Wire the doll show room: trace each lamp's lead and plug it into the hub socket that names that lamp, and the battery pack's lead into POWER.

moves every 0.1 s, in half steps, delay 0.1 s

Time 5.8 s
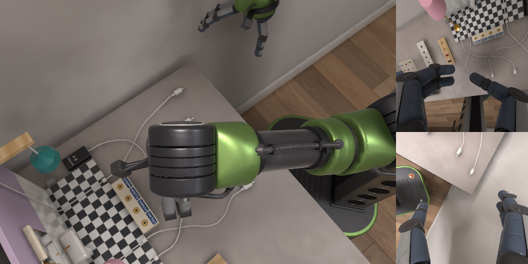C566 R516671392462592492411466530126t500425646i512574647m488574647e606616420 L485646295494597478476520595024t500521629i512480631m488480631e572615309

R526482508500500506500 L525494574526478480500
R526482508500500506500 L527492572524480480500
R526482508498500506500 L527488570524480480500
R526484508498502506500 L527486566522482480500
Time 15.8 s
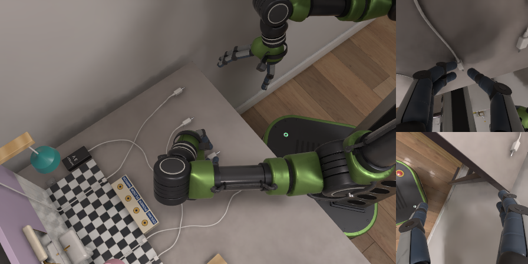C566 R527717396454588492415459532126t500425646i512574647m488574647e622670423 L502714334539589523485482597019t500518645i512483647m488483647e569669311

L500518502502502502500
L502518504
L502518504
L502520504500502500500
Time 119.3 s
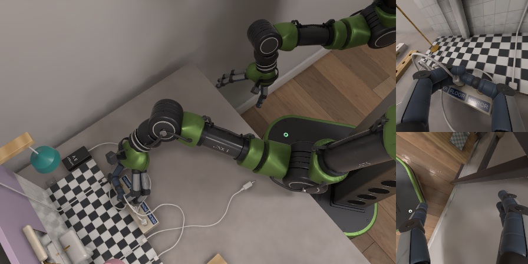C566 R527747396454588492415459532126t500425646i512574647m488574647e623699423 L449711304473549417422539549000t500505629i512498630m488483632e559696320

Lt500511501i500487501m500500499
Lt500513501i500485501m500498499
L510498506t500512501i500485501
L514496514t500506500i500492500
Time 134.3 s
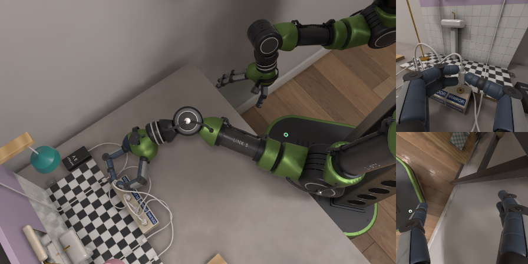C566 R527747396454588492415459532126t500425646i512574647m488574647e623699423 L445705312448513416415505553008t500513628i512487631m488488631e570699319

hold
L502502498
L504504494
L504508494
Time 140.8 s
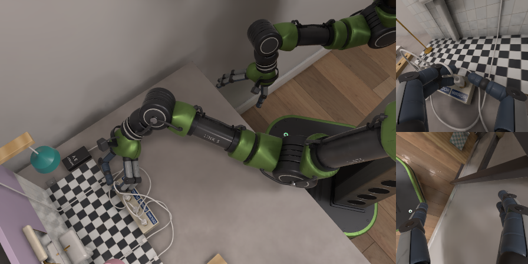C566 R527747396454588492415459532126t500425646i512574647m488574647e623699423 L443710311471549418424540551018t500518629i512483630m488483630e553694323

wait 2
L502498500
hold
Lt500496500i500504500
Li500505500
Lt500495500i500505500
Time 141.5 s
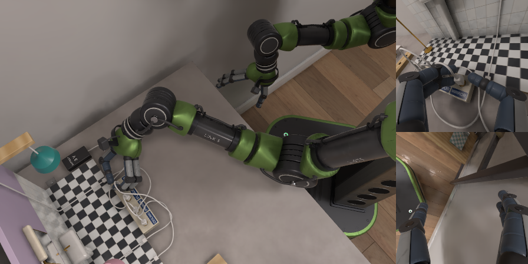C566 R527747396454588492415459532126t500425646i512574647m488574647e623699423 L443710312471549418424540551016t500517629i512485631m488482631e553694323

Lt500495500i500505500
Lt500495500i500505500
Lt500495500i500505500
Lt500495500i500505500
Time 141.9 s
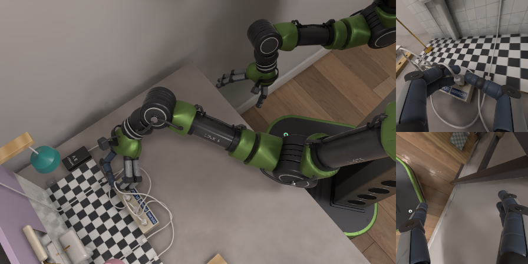C566 R527747396454588492415459532126t500425646i512574647m488574647e623699423 L443710312471549418424540551008t500511629i512490631m488482631e553694323

Lt500495500i500505500
Lt500495500i500505500
Lt500501500i500506499
Lt500499500i500501499
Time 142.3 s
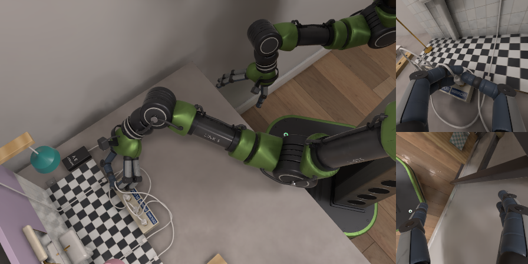C566 R527747396454588492415459532126t500425646i512574647m488574647e623699423 L443710312471549418424540551001t500506630i512494632m488482631e553694323

Lt500495497i500504497m500505499
Lt500490494i500507495m500508497
hold
hold
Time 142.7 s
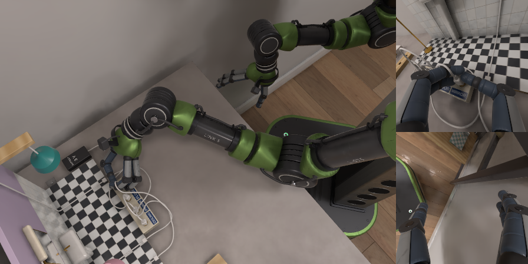C566 R527747396454588492415459532126t500425646i512574647m488574647e623699423 L443710312471549418424540551000t500506629i512496630m488483631e553694323

L502500500
L502502500
L502506498
L502508498
L502512498t500492495
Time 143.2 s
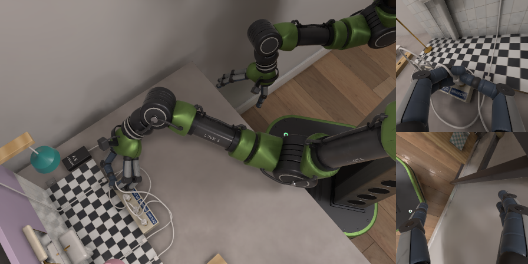C566 R528747396454588492415459532126t500425646i512574647m488574647e623699423 L443710312471549418424540551000t500505629i512497630m488483630e553694323

L500514498t500491494i500506496m500509496
L500514500t500490494i500507496
L500514500t500491493i500508495m500510495
hold
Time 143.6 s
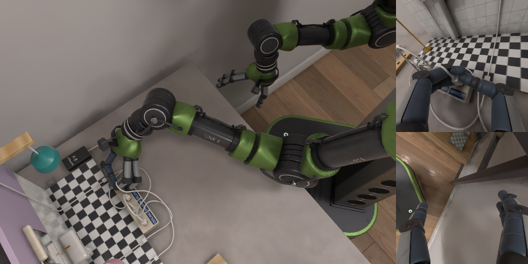C566 R528747396454588492415459532126t500425646i512574647m488574647e622699423 L443711312471549418424540551000t500503627i512498629m488482630e553694323

hold
Lm500511496
hold
hold
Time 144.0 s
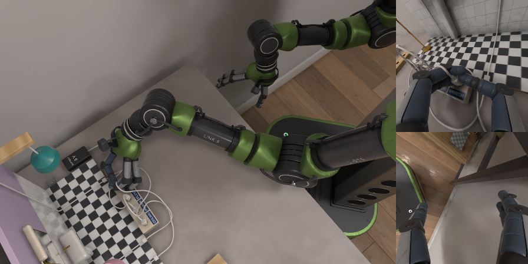C566 R527747396454588492415459532126t500425646i512574647m488574647e622699423 L443712312471549418424540551000t500503627i512498629m488482630e553694323

L504508500
L504512498
L504514498
L504516498
hold
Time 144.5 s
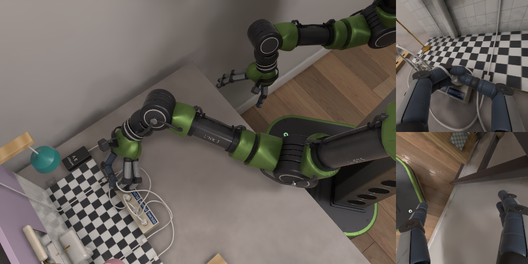C566 R528747396454588492415459532126t500425646i512574647m488574647e622699423 L443712312471549418424540551000t500502627i512498629m488482630e553694323

hold
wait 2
L506506500t500493496i500506496m500511496
L506504500t500495497i500505497m500509496
L506500500t500496498i500504498m500508497
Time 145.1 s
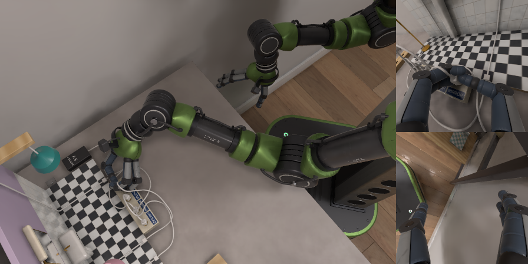C566 R528747396454588492415459532126t500425646i512574647m488574647e622699423 L443713312471549418424540551000t500502626i512498629m488482631e553694323

L506498498t500496498
L506496498i500503498
Lt500496498m500507497
Lt500496498i500503498
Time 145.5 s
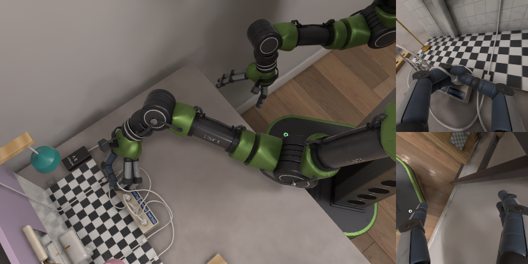C566 R527747396454588492415459532126t500425646i512574647m488574647e623699423 L443712312471550418424540551000t500503627i512498630m488482631e554694323

hold
Lm500506498
Li500503499
Lt500496499
L504496500
L504494500t500496498
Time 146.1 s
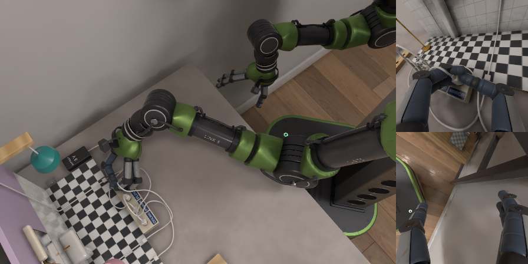C566 R527747396454588492415459532126t500425646i512574647m488574647e623699423 L443712312471549418424540551000t500504628i512498630m488483631e554694323

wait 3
L502500500
L502504500
hold
Lt500496498i500502498
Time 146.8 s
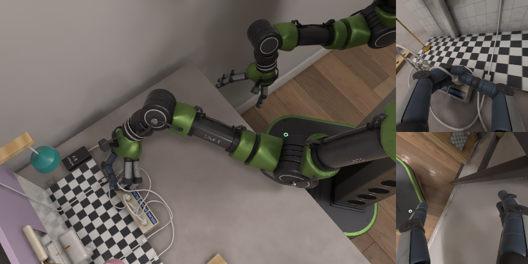C566 R527747396454588492415459532126t500425646i512574647m488574647e623699423 L443712312471549418424540551000t500504628i512498630m488483631e554694323

Li500503498
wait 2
L506500498t500498498i500501498
L508498496t500505500i500495500m500503498
L508496496t500512501i500487500m500500499
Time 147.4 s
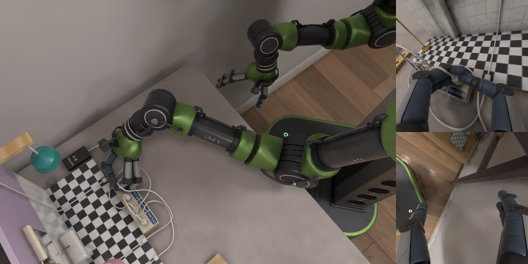C566 R527747396454588492415459532126t500425646i512574647m488574647e623699423 L443712312471549418424540551000t500504628i512497630m488483631e554694323

L508496498t500514502i500485501
L512494506t500512502i500485501m500499500
L518492516t500506500i500489500m500499500
L524490524502498500500t500502500i500492500
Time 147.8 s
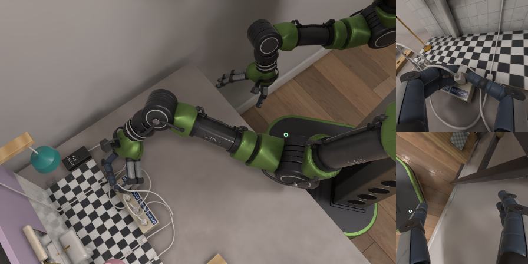C566 R527747396454588492415459532126t500425646i512574647m488574647e623699423 L444712312471549418424540551018t500518630i512483631m488483631e554695322

L526488528
L526486528504498498500i500499500
L526488528504498498500i500503500
L528486526506498498500i500504500
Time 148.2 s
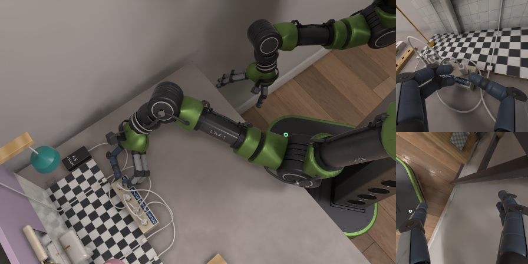C566 R527747396454588492415459532126t500425646i512574647m488574647e623699423 L448710316472551419423539551022t500519629i512478630m488482631e556695323

L528488524i500504500
L520490516504498498500
hold
L506498504
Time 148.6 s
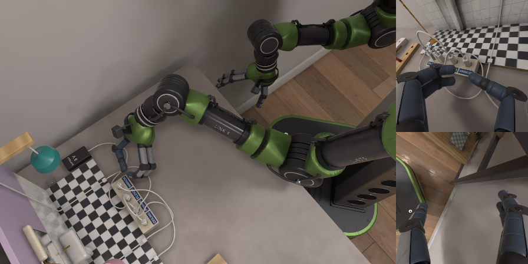C566 R527747396454588492415459532126t500425646i512574647m488574647e623699423 L452709319473553420423539551020t500519629i512482630m488482631e557696324

hold
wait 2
L508498508498504506500
L514496514498506512500
L522496522496510518500
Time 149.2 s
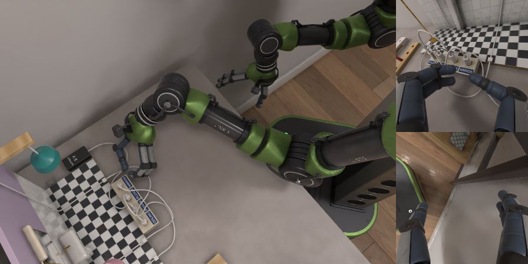C566 R527747396454588492415459532126t500425646i512574647m488574647e623699423 L452709320473553420423539551020t500519629i512482630m488482631e558696324

L530498524494512524500
L536498524494514526500
L540500522492516530500
L540498518492518532500
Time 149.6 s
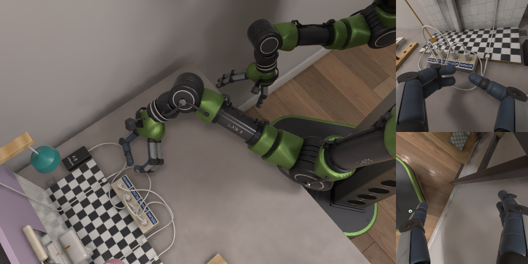C566 R528747396454588492415459532126t500425646i512574647m488574647e623699423 L457708324461547421423530556020t500519629i512482630m488482631e569699321

L542500514492518532500
L542498510492518534500
L542500504492518534500
L542500500492518534500
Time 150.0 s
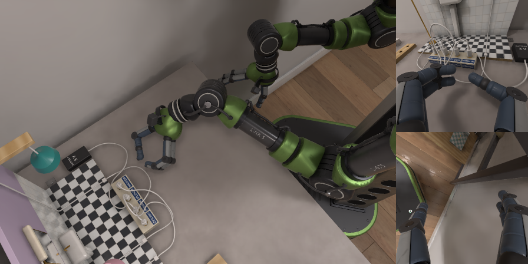C566 R527747396454588492415459532126t500425646i512574647m488574647e622699423 L462708326446535423424519562020t500519629i512482630m488482631e581700315

L540500496492518532500
L538500492492518530500
L536500490492516528500
L532500486492514526500
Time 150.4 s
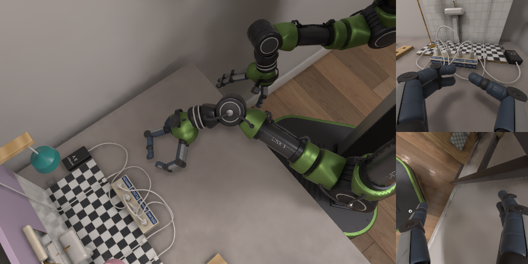C566 R527747396454588492415459532126t500425646i512574647m488574647e622699423 L468708326434522428428509569020t500519629i512482630m488482631e592700308

L528502488494512522500
hold
L512502496498504508500
hold
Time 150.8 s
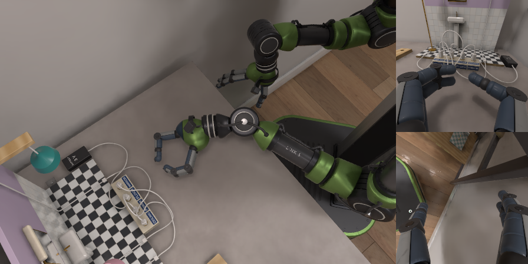C566 R527747396454588492415459532126t500425646i512574647m488574647e622699423 L472708324428513431431503573020t500519629i512482630m488482631e598699305

hold
hold
hold
Lt500497502i500501502m500501502
Lt500483509i500503511m500503511
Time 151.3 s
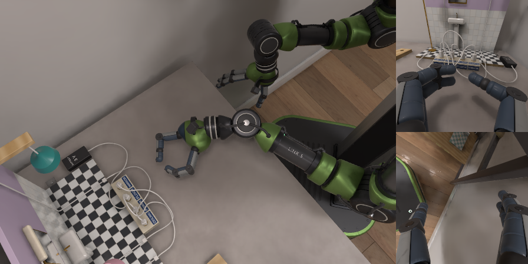C566 R527747396454588492415459532126t500425646i512574647m488574647e622699423 L472708324428512432432503573020t500519629i512482630m488482631e598699305

Lt500467510i500507520m500506520
Lt500454503i500506521m500506521
Lt500455492i500507513m500507513
Li500507505m500507505
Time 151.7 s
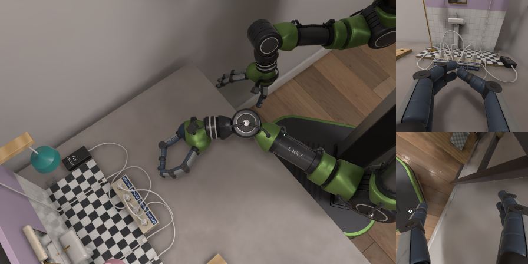C566 R527747396454588492415459532126t500425646i512574647m488574647e622699423 L472708324428512432432503573000t500485642i512482653m488482653e598699305

Lt500479488i500508500m500508500
Lt500489493i500506499m500508499
Lt500493495i500522489m500523489
Lt500507500i500519475m500517473
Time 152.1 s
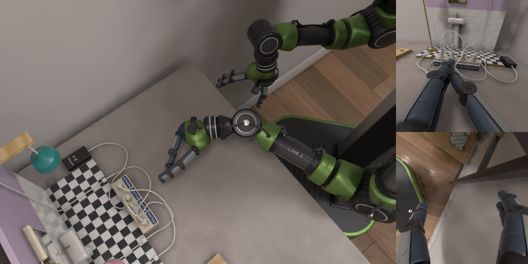C566 R527747396454588492415459532126t500425646i512574647m488574647e622699423 L472708324428512432432503573000t500478643i512478657m488477657e598699305

Lt500516502i500513458m500515457
Lt500519502i500506460m500506457
Li500502469m500500471
Li500499485m500499486
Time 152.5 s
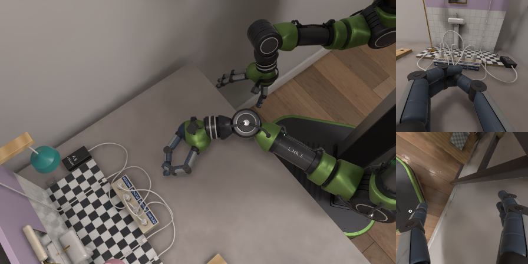C566 R527747396454588492415459532126t500425646i512574647m488574647e622699423 L472708324428512432432503573000t500476633i512489624m488489624e598699305

Lt500520512i500501490m500501490
Lt500523515i500500492m500501492
L502494498502500500500
L502486494508500498500t500522516
L500478490514500496500
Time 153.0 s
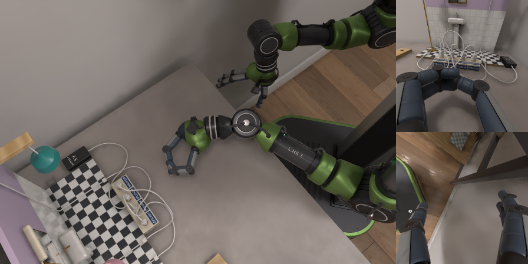C566 R527747396454588492415459532126t500425646i512574647m488574647e622699423 L472708324428512432432502573000t500475628i512488620m488487620e598699305

L500474486520498494500
L498472484524498492500
L498470480526498492500
L494470478528498492500
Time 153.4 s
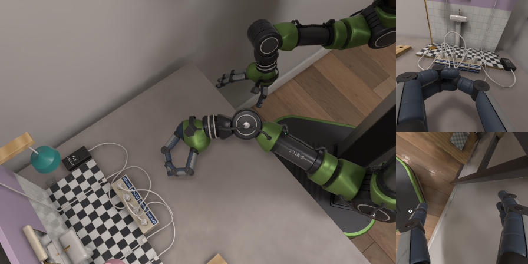C566 R527747396454588492415459532126t500425646i512574647m488574647e622699423 L472704322429522433431497572000t500475628i512488620m488487620e599699305

L492470474530498490500
L488474472532498490500
L484478470534498490500
L482482470536498490500
